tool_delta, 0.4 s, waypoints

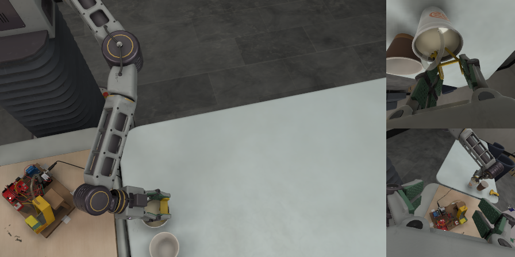R -606 647 309, 78 59 21, 29 -4 -96, 112. L -99 886 191, 67 74 7, -7 -3 100, 49. Camera 1010, 0 89 46, 100 0 0

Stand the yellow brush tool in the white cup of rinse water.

R500500500500500500500 L501501497501500500511
